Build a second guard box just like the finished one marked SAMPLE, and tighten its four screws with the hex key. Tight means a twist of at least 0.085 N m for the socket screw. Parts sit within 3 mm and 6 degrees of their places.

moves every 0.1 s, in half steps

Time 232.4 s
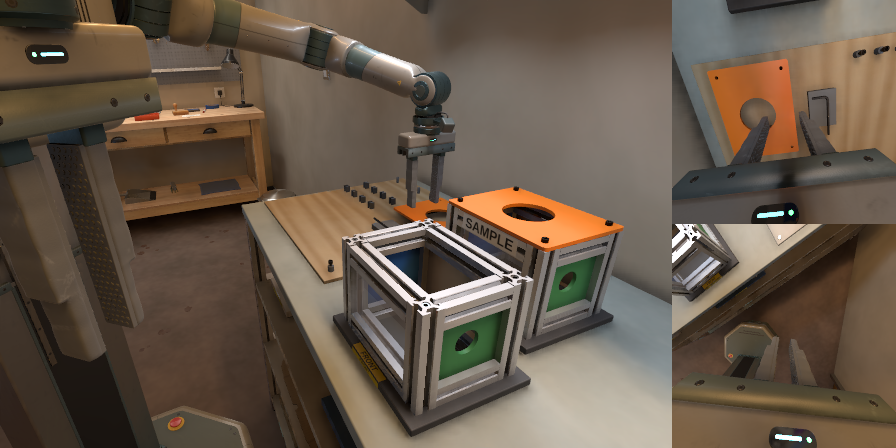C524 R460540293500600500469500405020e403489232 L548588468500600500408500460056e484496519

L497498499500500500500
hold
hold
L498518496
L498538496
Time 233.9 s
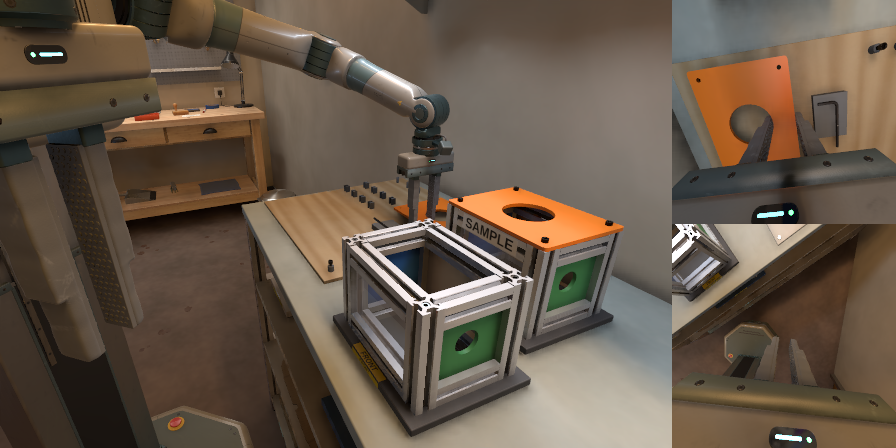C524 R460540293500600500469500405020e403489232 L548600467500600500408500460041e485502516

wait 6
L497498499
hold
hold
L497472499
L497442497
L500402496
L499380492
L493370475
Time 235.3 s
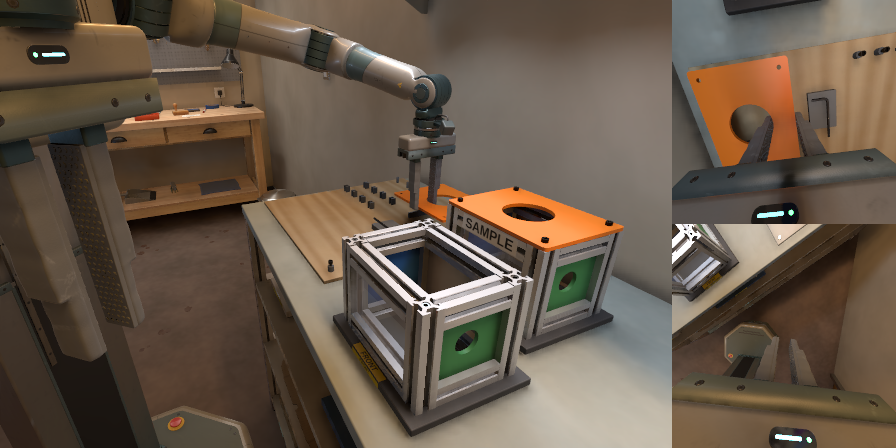C524 R460540293500600500469500405020e403489232 L548586467500600500408500460041e484496519

L484372450
L477384425
L473396407e535468466
L469414393
L467428388
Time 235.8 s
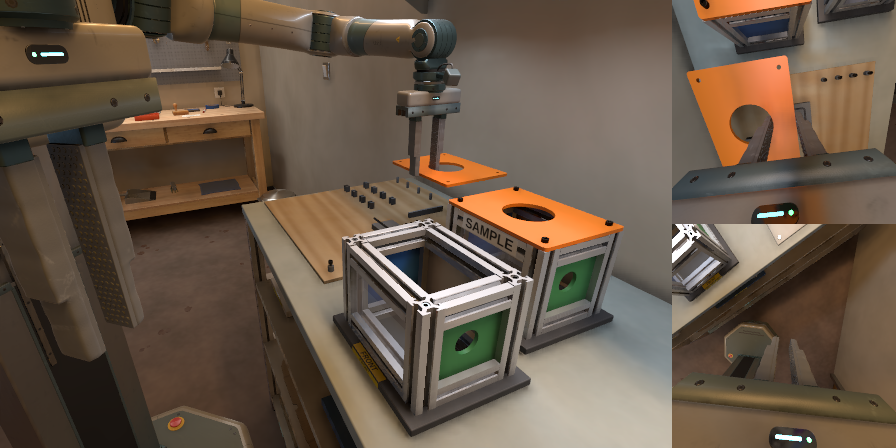C524 R460540293500600500469500405020e403489232 L544564453500600500408500460041e488489515

L464440382
L463448379
L465458373
L466466371
L467472368
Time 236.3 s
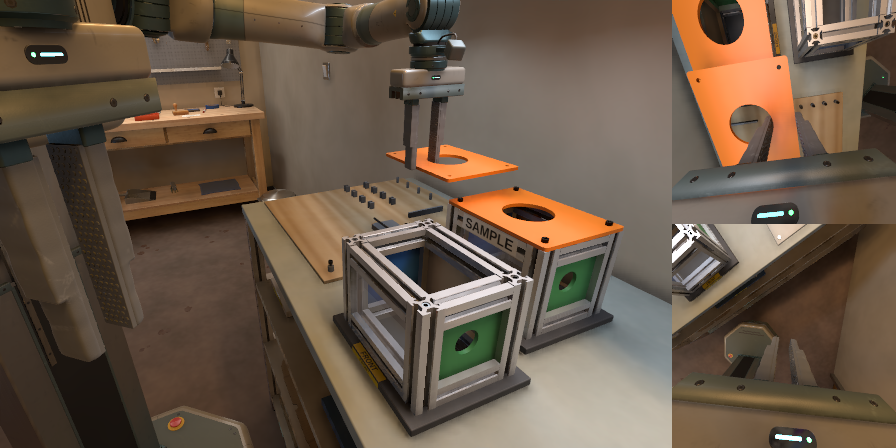C524 R460540293500600500469500405020e403489232 L537552426499600500408499460041e499487500

L464478367
L462486368e545500392
L460494369e541500387
L461498370499500498500
L461500370
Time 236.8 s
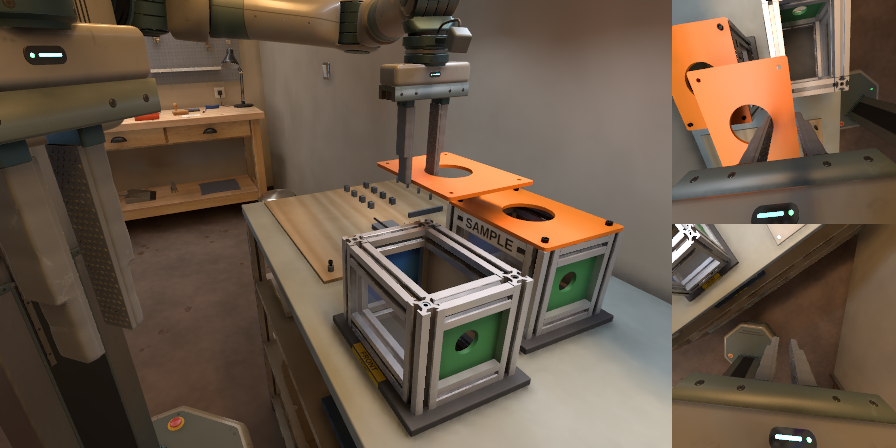C524 R460540293500600500469500405020e403489232 L530549397499600500408499460041e509488476

L462506372
L460512373
L462524372
L465532378
L473538402
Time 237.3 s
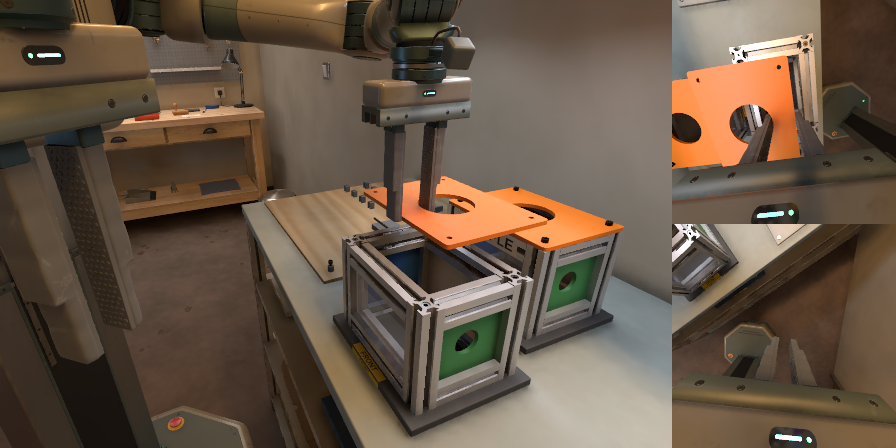C524 R460540292500600500469500405020e403489232 L521553365499600501408499460041e513491449

L482536431
L489526466
L495512489
hold
hold
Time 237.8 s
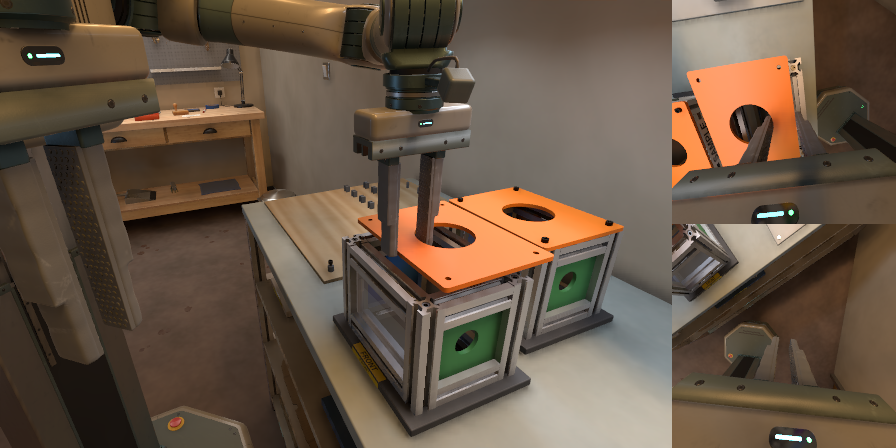C524 R460540292500600500469500405020e403489232 L519559355500600500408500460041e512494441

hold
hold
hold
hold
L500496504
hold
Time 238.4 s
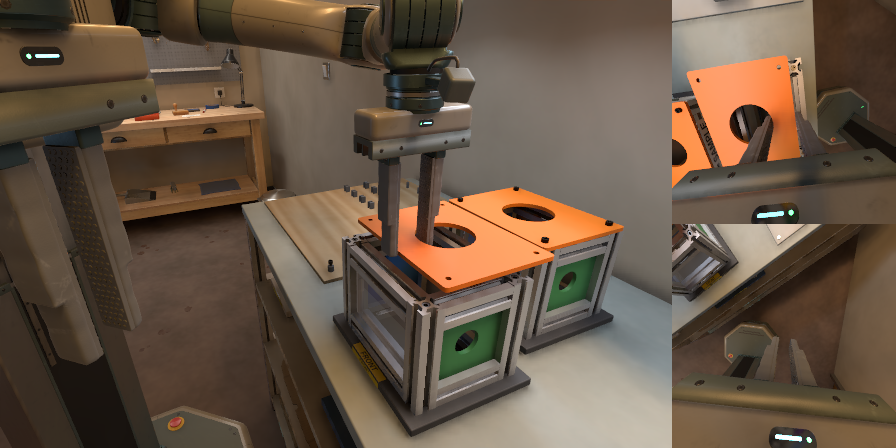C524 R460540292500600500469500405020e403489232 L519559356500600500408500460041e512494441

hold
hold
L482500499
L467504495
L462514493
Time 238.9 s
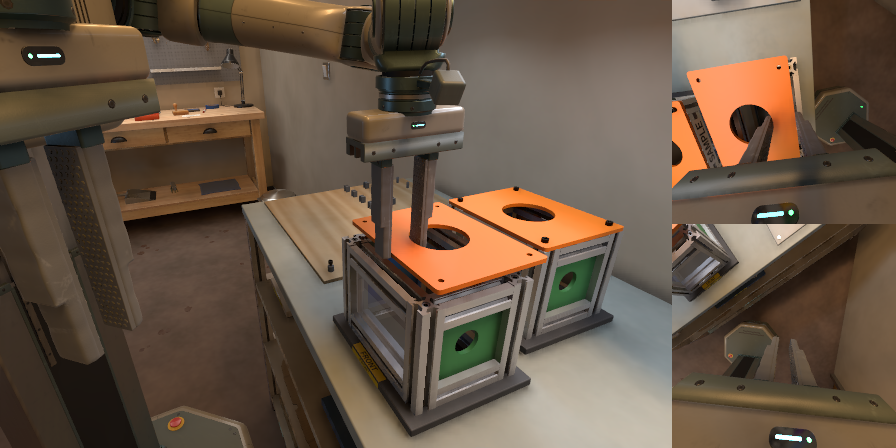C524 R460540292500600500469500405020e403489232 L516560355500600500408500460041e512495440

L468522492
L480522496
L491516500
L496510502
L499508503
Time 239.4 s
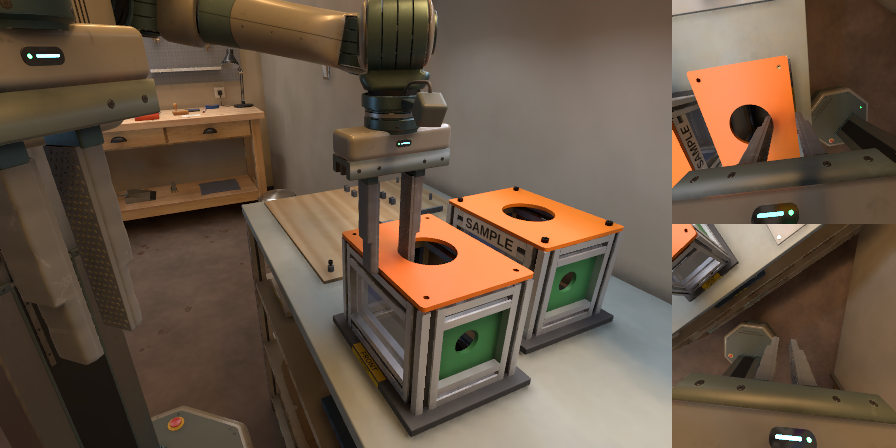C524 R460540292500600500469500405020e403489232 L513564354500600500408500460041e511498439

hold
L499502503
hold
hold
L497500503500500500515
L497494503
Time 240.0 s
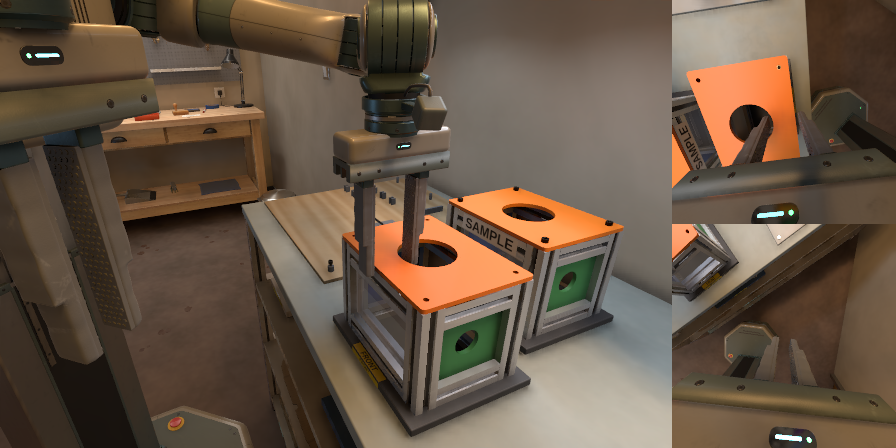C524 R460540292500600500469500405020e403489232 L513565354499600500408499460056e511498439

L496474506
L495450513500498500500
L491442544499488498500
L485450575500476500466
L483468598500466500500
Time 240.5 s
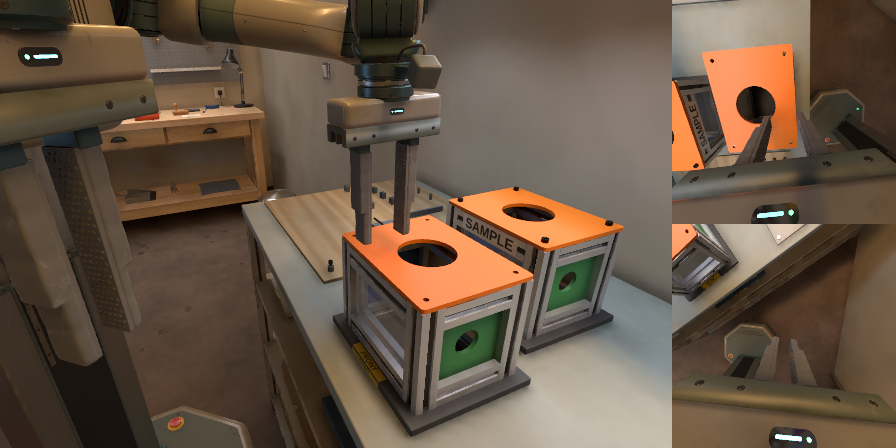C524 R460540292500600500469500405020e403489232 L511556362500600500412500452032e512494445

L483484602500460500500
L482498600501456502500
L481506599501454502500
L480514597503454501500
L480522597503456501500
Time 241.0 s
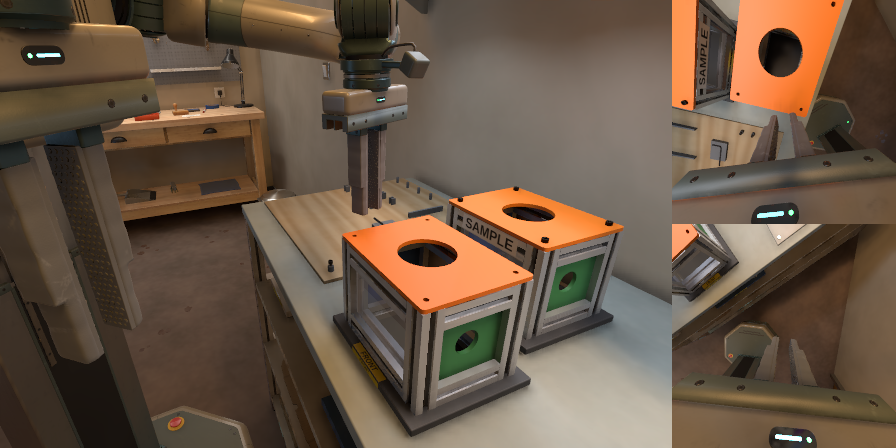C524 R460540293500600500469500405020e403489232 L507556384500600500433500426022e510495466

L482526596500456500500
L483532598500456500500e470512595
L482538596500456500500
L480544592501456502500
L480552586501456502500
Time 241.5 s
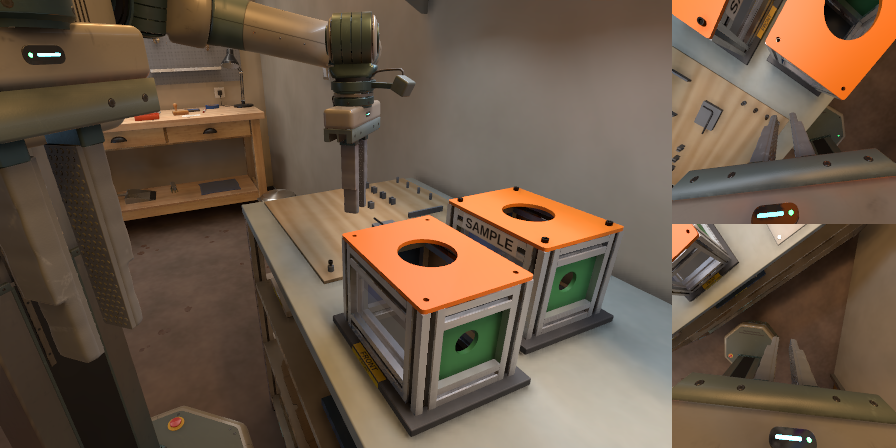C524 R460540293500600500469500405020e403489232 L503565404500600500462500407022e503499487

L483558580501456502500
L486568570500456500500
L487576563502456499500
L488584551502456499500
L492590541500460500500
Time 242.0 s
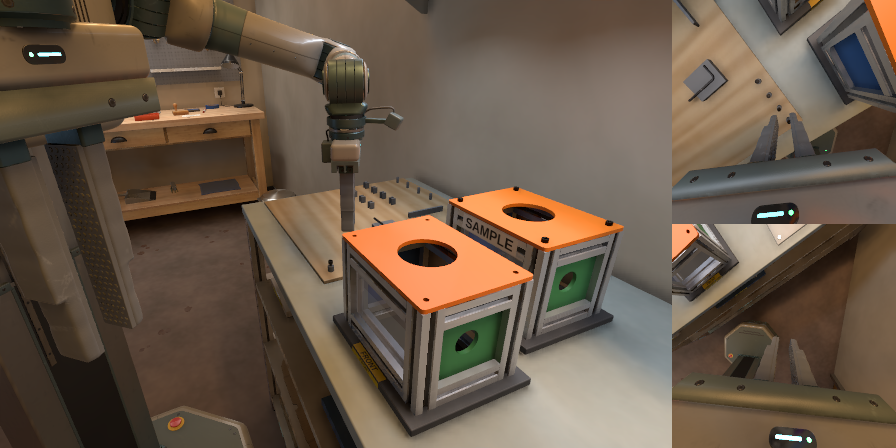C524 R460540293500600500469500405020e403489232 L501581418500600500495500400022e493506502

L495584528500470500500
L498570514500482500500
L499542507e495514498
L498520501
hold
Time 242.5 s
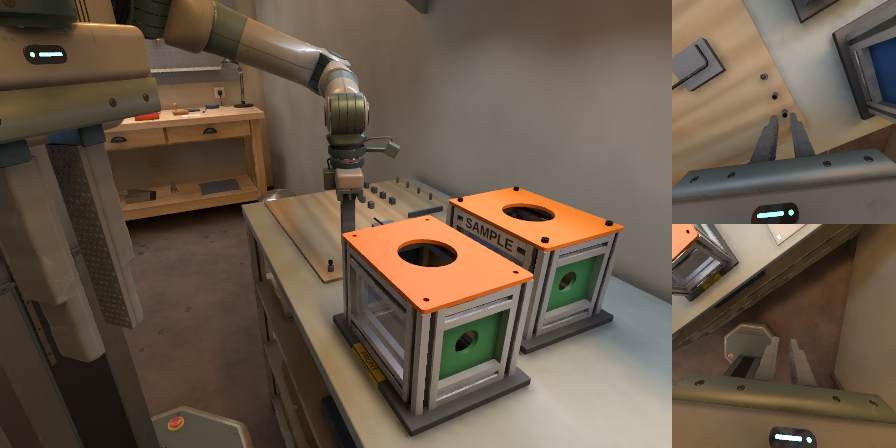C524 R460540293500600500469500405020e403489232 L501593421499600500506500400022e490512504

L498498501499500498500
hold
L498498501
L498502501
L500516500
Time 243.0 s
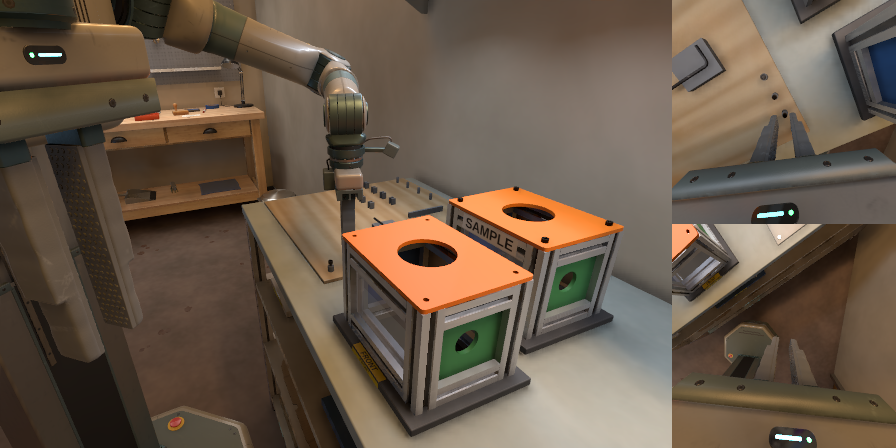C524 R460540293500600500469500405020e403489232 L501593421500600500506500400022e489512504

L502530499
L502534499
L501528497
hold
hold
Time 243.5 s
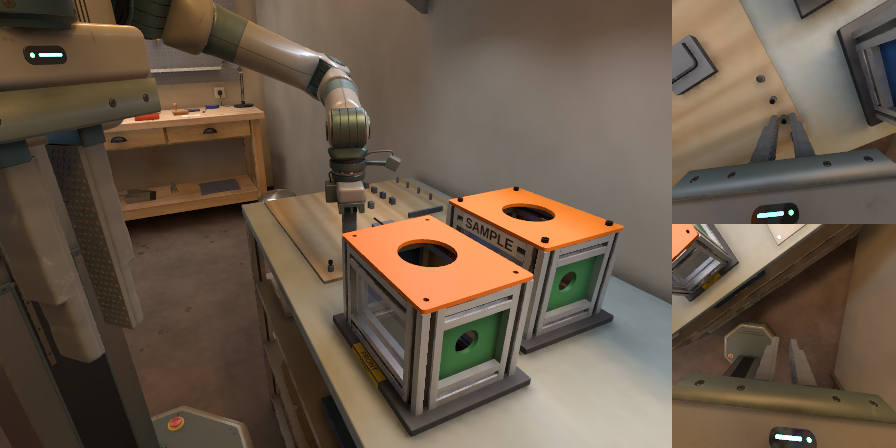C524 R460540293500600500469500405020e403489232 L501599421500600500506500400022e489515503

hold
L496498502500500500478
hold
hold
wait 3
L498476501
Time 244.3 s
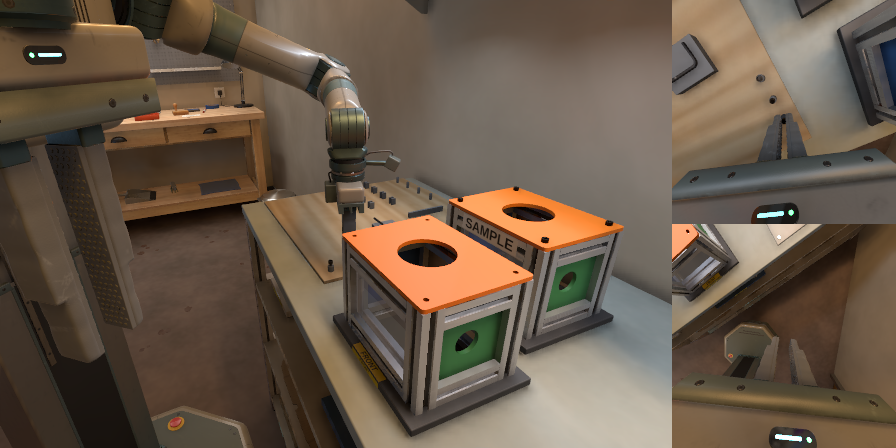C524 R460540293500600500469500405020e403489232 L501599421500600500506500400009e489515503

L497450499500498500500
L502418495500486500500
L508400490500472500500
L520392476500454500500e530460480
L529392463500440500500
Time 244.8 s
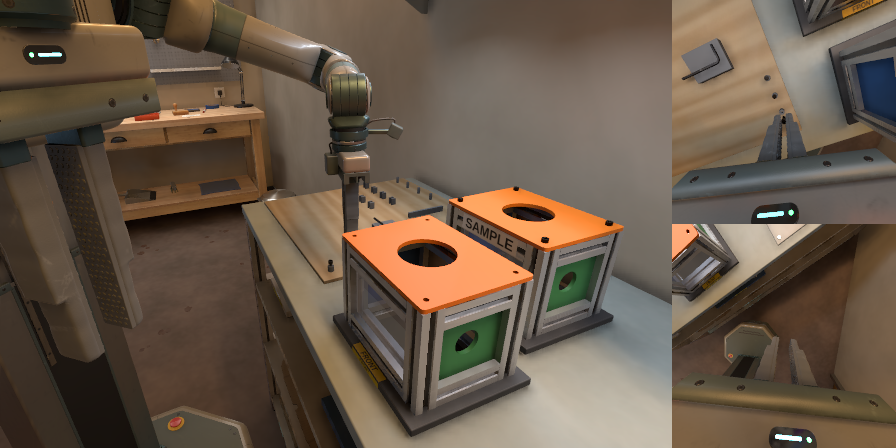C524 R460540293500600500469500405020e403489232 L502585419500600500517500401009e492509503

L540400451500432500500
L549408443500428500500
L554418434500428500500
L559426427500428500500
L565436420500428500500
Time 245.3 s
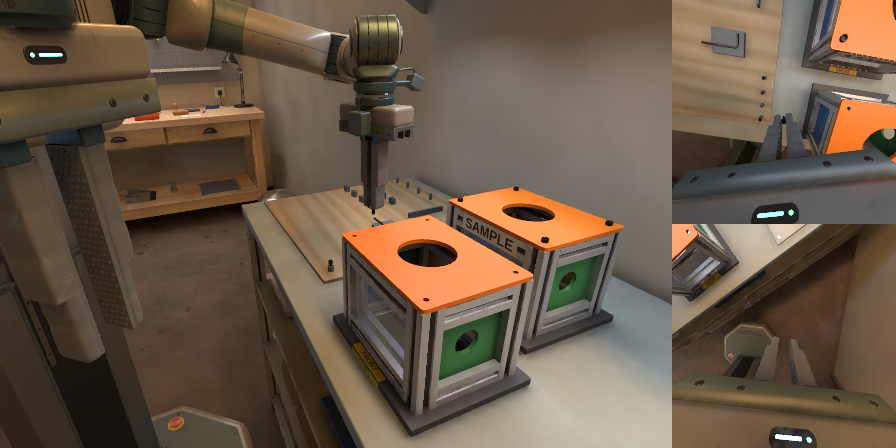C524 R460540293500600500469500405020e403489232 L514563406500600500569500427009e501503489

L568446417500430500500
L568458417500434500500
L566472422501440497500
L554488436501456497500
L540502451499474498500
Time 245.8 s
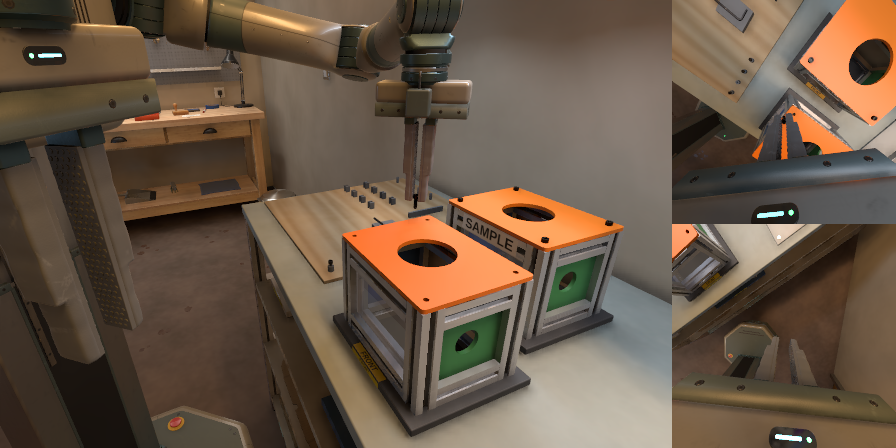C524 R460540293500600500469500405020e403489232 L529555388499600501595501468009e508501469

L521506473499488498500
hold
hold
hold
hold
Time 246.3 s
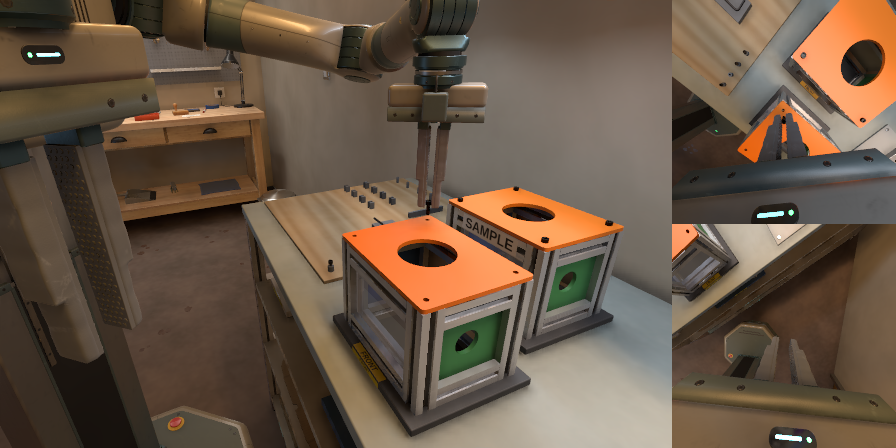C524 R460540293500600500469500405020e403489232 L532555384500600500596500473009e509501465

L502504510
L503506516e499496512
L504510518
L501512513
L499510507
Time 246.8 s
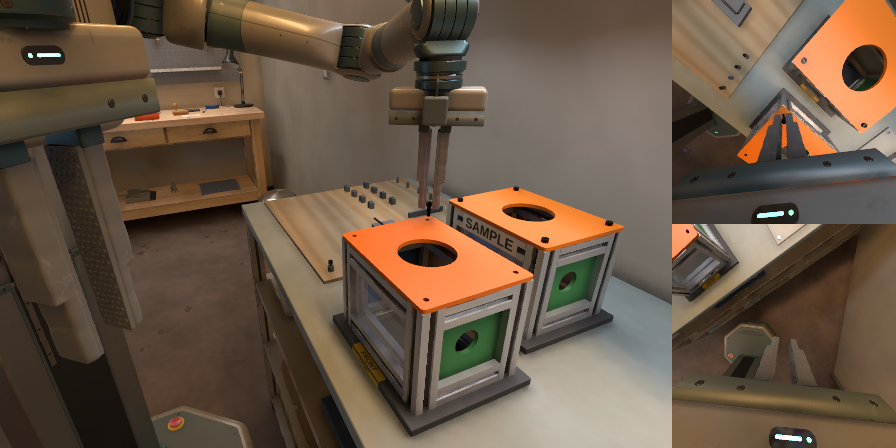C524 R460540293500600500469500405020e403489232 L532557386500600500596500473009e509501467

hold
hold
hold
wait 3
L496502502
L496506502
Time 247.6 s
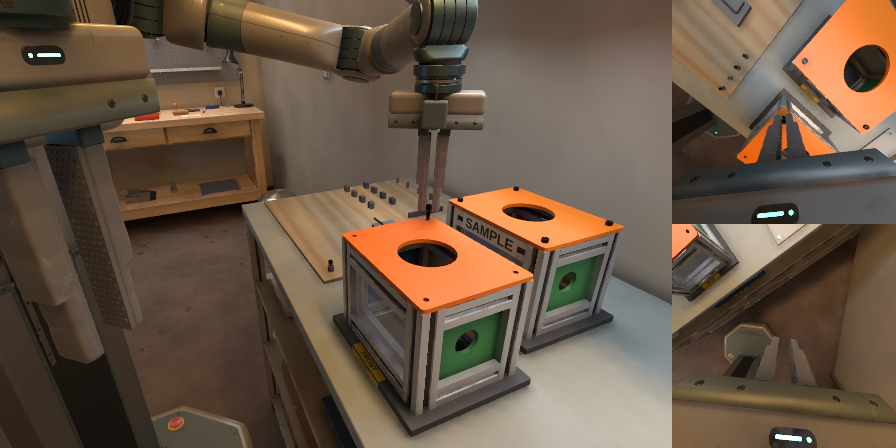C524 R460540293500600500469500405020e403489232 L532558387500600500596500473009e508501468

L499510503
L499510503
L499510503
L499510503
L499510503
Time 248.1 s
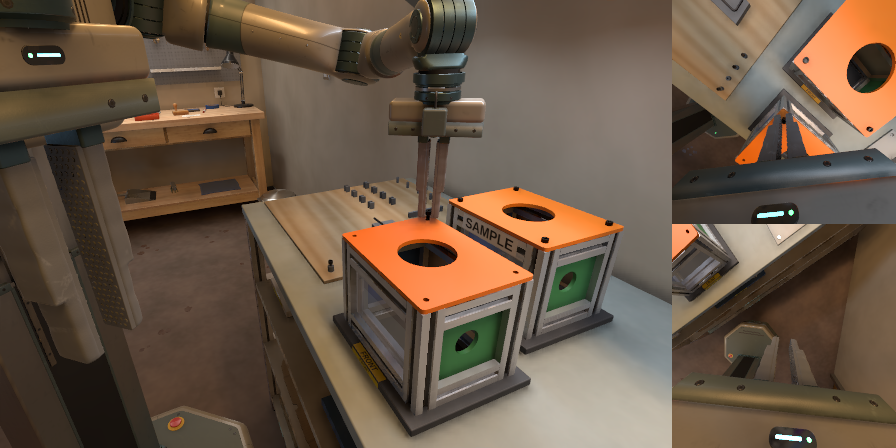C524 R460540293500600500469500405020e403489232 L532561387500600500596500473009e508503468

L499512503
hold
L499498503
hold
hold
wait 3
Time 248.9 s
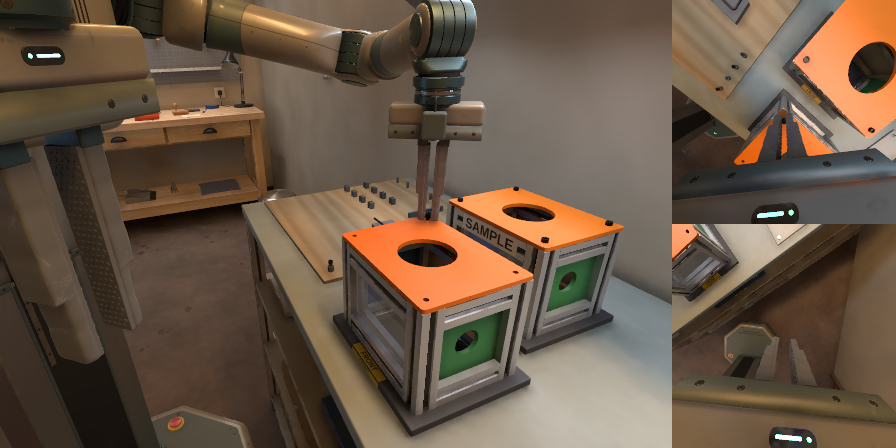C524 R460540293500600500469500405020e403489232 L532562387500600500596500473009e508503468

L499498503500544500500
L499498503500588500500
L499498503500620500500
L499498503500628500500
L499498503500628500500
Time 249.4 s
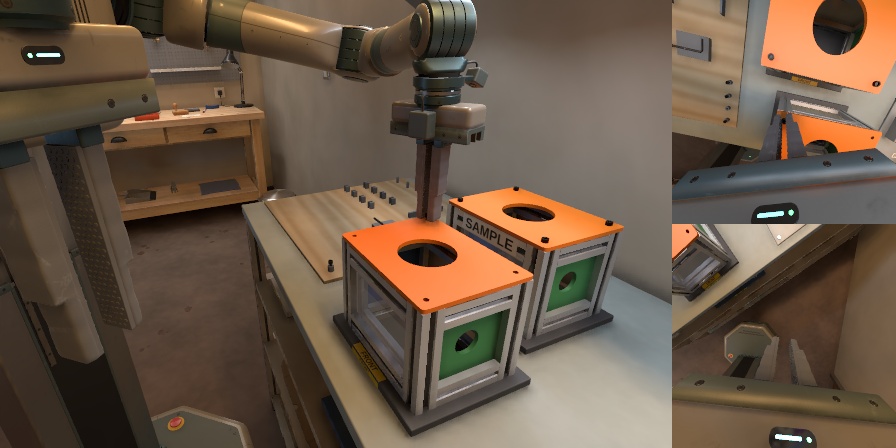C524 R460540293500600500469500405020e403489232 L532562387500600500562500422009e508501468

L499498503500628500500
L499498503500630500500
L499498503500630500500
L497498503500630500500
L497498503500628500500
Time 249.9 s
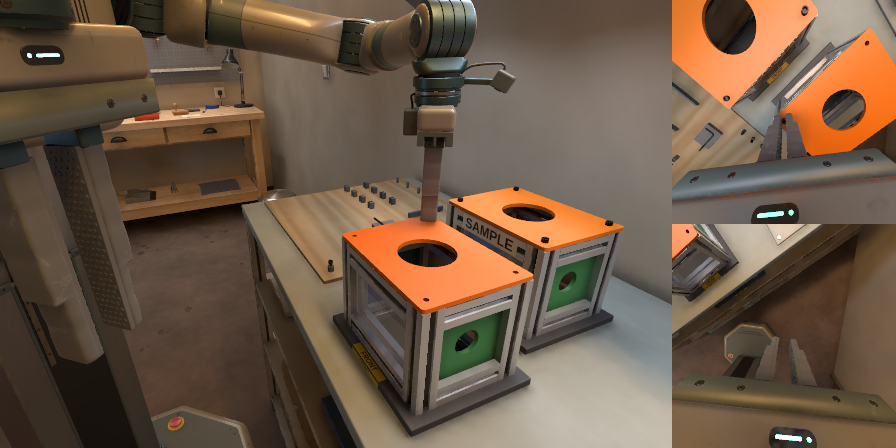C524 R460540293500600500469500405020e403489232 L532562386500600500478500402009e509498468

L497498503500628500500
L497498503500630500500
L497498503500630500500
L497498503500630500500
L497498503500628500500e504482498
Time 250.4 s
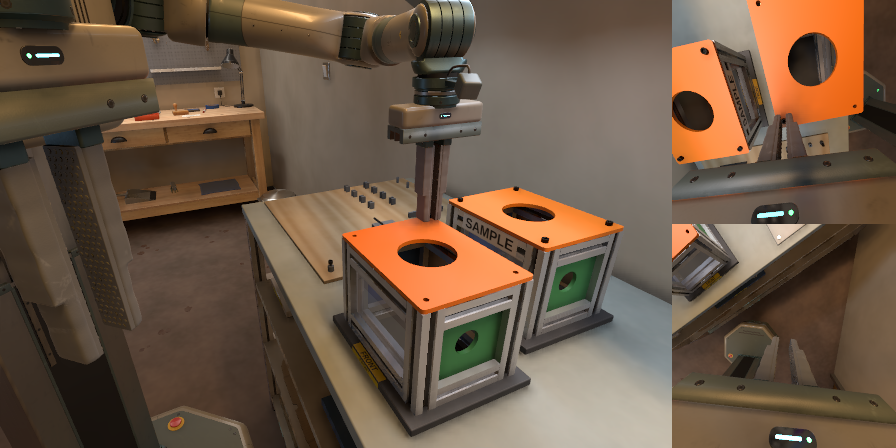C524 R460540292500600500469500405020e403489232 L532562386500600500403500475009e510495469

L497498503500630500500
L497498503500630500500
L498498505502630499500
L498498505502628499500
L498498505502628499500
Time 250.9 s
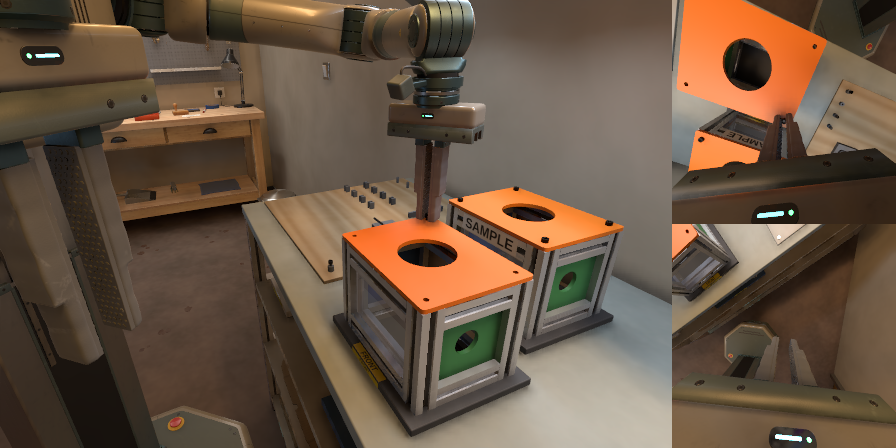C524 R460540292500600500469500405020e403489232 L532562386500600500420500560009e510491469

L498498505500630500500
L500498504500630500500
L500498504502630499500
L500496504502628499500
L500496504502628499500
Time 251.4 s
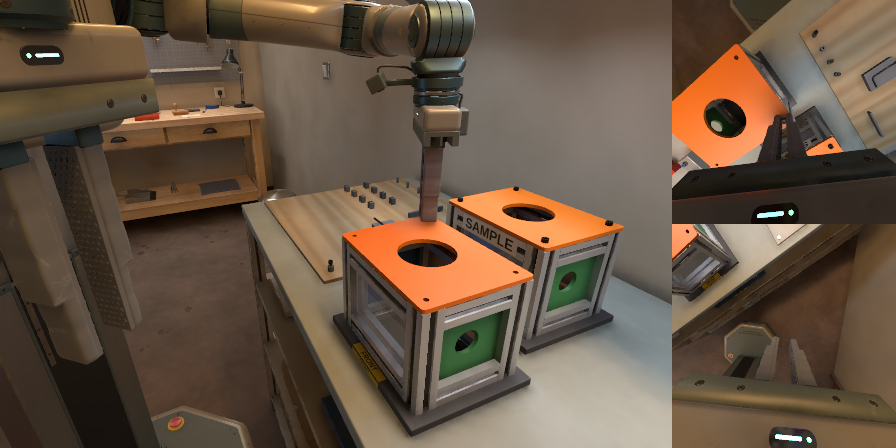C524 R460540292500600500469500405020e403489232 L532562387500600500507500600009e510489469

L500496504502630499500
L500496504502630499500
L502498504500622500500
L502498504500584500500
L501498502500544500500
